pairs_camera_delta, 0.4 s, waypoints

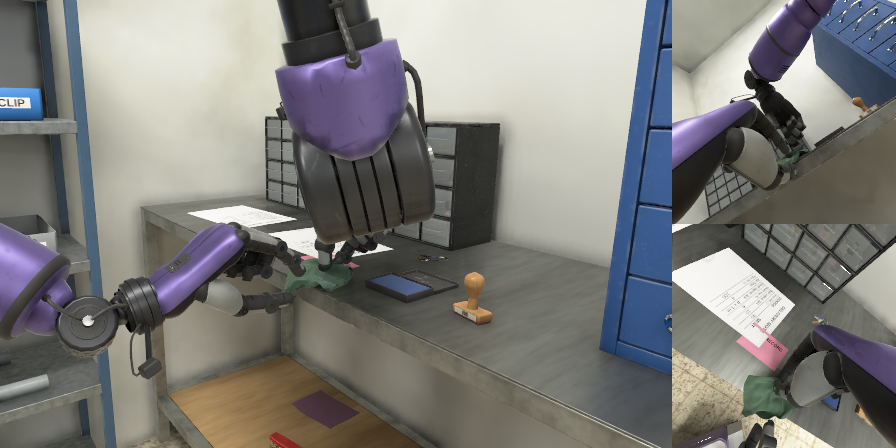R -9 74 1018, -33 94 0, 71 25 66, 0, tips 27 70 215, 29 96 217, 12 79 110, -17 75 98, -39 73 89. L -87 108 940, 73 30 62, -35 94 -5, 13, tips 26 -54 217, 27 -109 219, 11 -77 130, -17 -70 115, -38 -68 104. Camera 1207, 1 -98 -22

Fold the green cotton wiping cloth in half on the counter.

R: position x=+0 y=+0 z=+0 rotation rx=+0.0 ry=+0.0 rz=-0.1 thumb thumb_x=+1 thumb_y=+14 thumb_z=-5 index index_x=+2 index_y=-14 index_z=-5 middle middle_x=+0 middle_y=+0 middle_z=+0 ring ring_x=+0 ring_y=+0 ring_z=+0 little little_x=+1 little_y=+0 little_z=+1 | L: position x=-39 y=-8 z=-9 rotation rx=+0.2 ry=+0.2 rz=-0.5 grip=+1 thumb thumb_x=+0 thumb_y=+0 thumb_z=+0 index index_x=+0 index_y=-1 index_z=+0 middle middle_x=+0 middle_y=+0 middle_z=-1 ring ring_x=+0 ring_y=+0 ring_z=+0 little little_x=+0 little_y=+0 little_z=+0
